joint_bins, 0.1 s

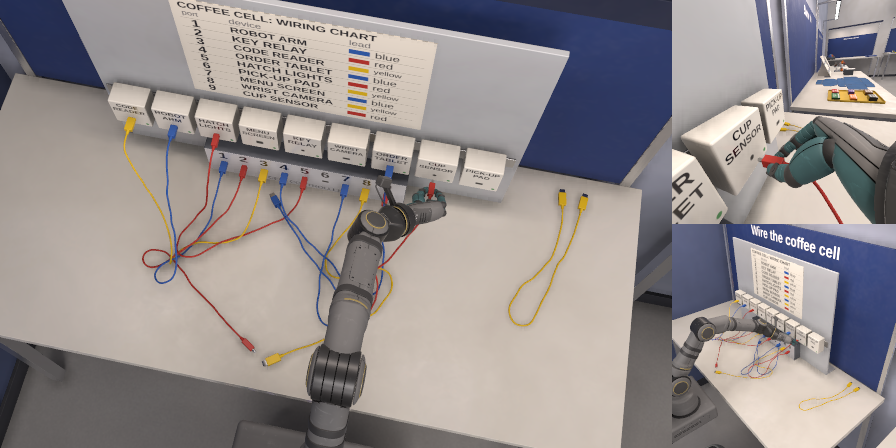R joints 0 32 0 84 108 -39 -22, 674 -103 191, 76 1 -65, 0 -100 0, 2, tips 14 28 104, 14 47 106, 5 38 52. Torso joints 508. Base. Camera -35 -54 1755, 36 8 -93, 21 -98 0

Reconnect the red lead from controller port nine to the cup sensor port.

126 128 125 131 120 131 140 0 128 128 128 128 128 128 128 128 128 128 128 128 128
